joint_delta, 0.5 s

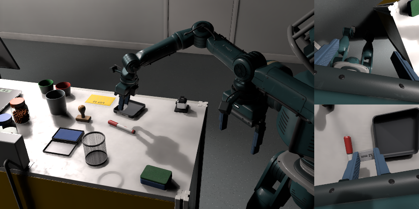R joints -18 112 -2 81 -76 64 -128, 415 -626 79, 13 -20 -97, -85 -53 0, 29. L joints 124 8 -87 89 -56 97 -95, 350 -42 272, 0 0 -100, 0 -100 0, 110. Torso joints 430. Camera 890 432 817, -44 -72 -54, -85 52 -1

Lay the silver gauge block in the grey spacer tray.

R722441277468485490335471
